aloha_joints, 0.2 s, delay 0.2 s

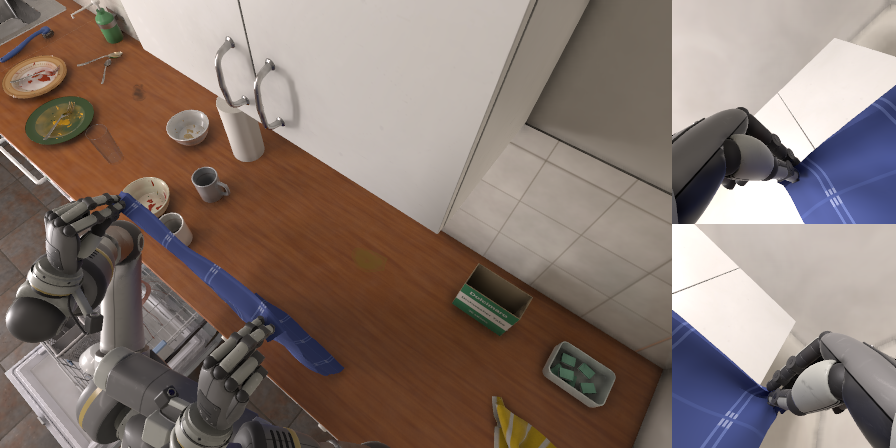R joints 170 27 -37 111 -155 98 -138, 479 -122 639, 100 0 -3, 3 0 100, 0, tips 12 32 105, 20 41 105, 4 41 105, -8 36 47, -18 35 43. L joints 166 31 -30 112 27 -97 37, 477 164 639, 100 0 -3, -3 0 -100, 0, tips 11 -33 106, 18 -41 105, 6 -43 106, -8 -36 47, -18 -36 42. Torso joints 91. Camera 430 -286 1125, 39 33 -86, 63 -78 -2
[2.906, 0.533, -0.531, 1.963, 0.479, -1.690, 0.642, 0.00, 0.011, -0.033, 0.106, 0.018, -0.041, 0.105, 0.006, -0.043, 0.106, -0.008, -0.036, 0.047, -0.018, -0.036, 0.042, 2.964, 0.472, -0.638, 1.941, -2.700, 1.710, -2.415, 0.00, 0.012, 0.032, 0.105, 0.020, 0.041, 0.105, 0.004, 0.041, 0.105, -0.008, 0.036, 0.047, -0.018, 0.035, 0.043, 0.091]

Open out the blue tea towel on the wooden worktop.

[2.897, 0.512, -0.514, 1.949, 0.455, -1.685, 0.620, 0.00, 0.014, -0.056, 0.098, 0.017, -0.032, 0.102, 0.005, -0.034, 0.101, -0.009, -0.035, 0.047, -0.018, -0.036, 0.042, 2.952, 0.455, -0.622, 1.931, -2.728, 1.700, -2.433, 0.00, 0.014, 0.051, 0.098, 0.017, 0.032, 0.101, 0.004, 0.033, 0.101, -0.009, 0.035, 0.047, -0.018, 0.035, 0.043, 0.092]
